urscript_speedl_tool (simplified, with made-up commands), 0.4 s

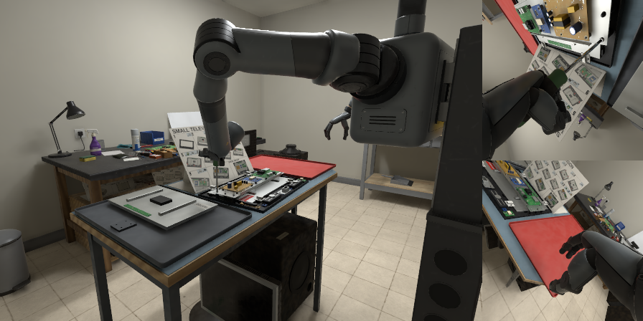R 504 186 1374, 0 100 0, -98 0 22, 63, tips 16 7 123, 27 86 125, 6 86 125, -16 86 121. L -153 200 995, -88 22 42, -48 -38 -79, 0, tips 23 -35 94, 25 -41 68, 6 -39 66, -13 -36 59. Base. Camera 370, 0 22 98, 100 1 0

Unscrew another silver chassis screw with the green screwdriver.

right: speedl(in_tool([0.000, 0.000, 0.000, 0.00, 0.00, 0.00]), a=5)
right: rq_move(90)
right: set_thumb([0.000, 0.000, 0.000])
right: set_index([0.000, 0.000, 0.000])
right: set_middle([0.000, 0.000, 0.000])
right: set_ring([0.000, 0.000, 0.000])
left: speedl(in_tool([0.022, 0.048, -0.002, -0.65, 0.29, -0.17]), a=5)
left: rq_move(255)
left: set_thumb([0.000, 0.000, 0.000])
left: set_index([0.000, 0.000, 0.000])
left: set_middle([0.000, -0.001, -0.003])
left: set_ring([0.000, -0.005, -0.001])
set_base([0.000, 0.000, 0.000])
